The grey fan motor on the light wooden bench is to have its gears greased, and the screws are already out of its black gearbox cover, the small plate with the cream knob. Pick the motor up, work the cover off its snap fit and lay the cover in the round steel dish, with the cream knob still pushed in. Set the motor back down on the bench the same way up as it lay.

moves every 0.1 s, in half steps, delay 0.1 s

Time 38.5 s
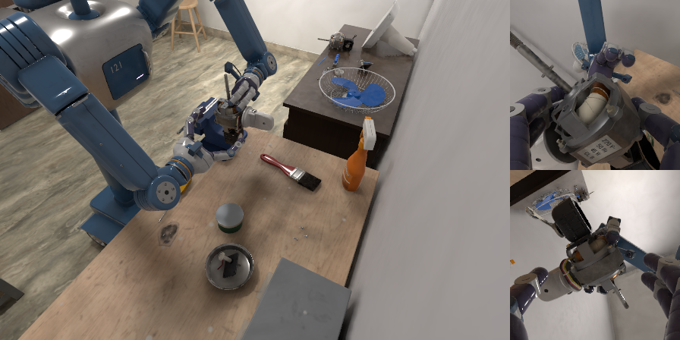C548 R479620392546501589418461543105t500438646i512561647m488561647e400557367 L483615402462503408442577526067t500546645i512465646m488459646e455549481

R519498551
R514498537
R510498530
R501498518
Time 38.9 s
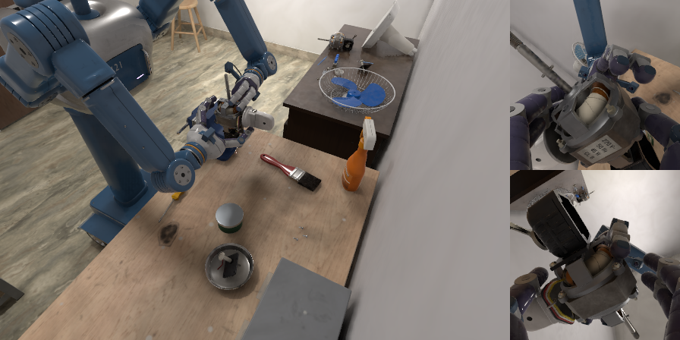C548 R485620403546502589418461543105t500438646i512561647m488561647e407556377 L483615403462503408442577526067t500546645i512465646m488459646e455549481

hold
hold
hold
hold
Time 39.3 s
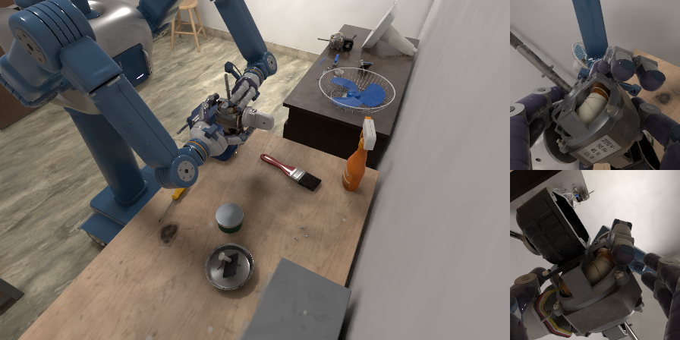C548 R486620405546501589418461543105t500438646i512561647m488561647e408556378 L483615403462503408442577526067t500546645i512465646m488459646e455549481

Rt500505500i500495500m500495500
hold
Rm500495500
Rt500502500i500495500m500495500
Rt500502500i500495500m500495500
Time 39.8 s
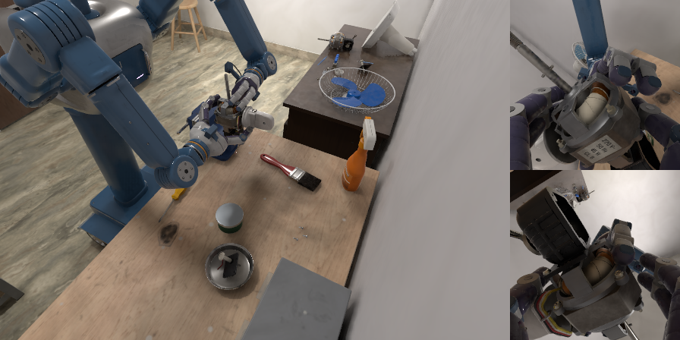C548 R486620405546501589418461543096t500443646i512556647m488556647e408556378 L483615403462503408442577526067t500546645i512465646m488459646e455549481

R496496502t500502500i500495500m500495500
Rt500503500i500495500m500495500
Rt500503500i500495500m500495500
Rt500504500i500495500m500495500
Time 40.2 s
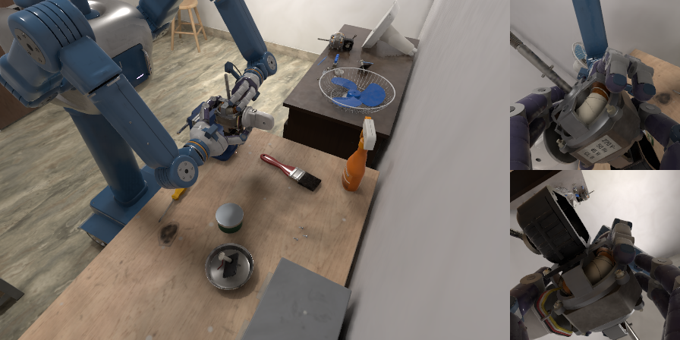C548 R486620405546501589418461543088t500445646i512550647m488550647e408556378 L483615403462503408442577526067t500546645i512465646m488459646e455549481

Rt500504500i500495500m500495500
Rt500504500i500495500m500495500
Rt500504500i500495500m500495500
Rt500504500i500495500m500500501
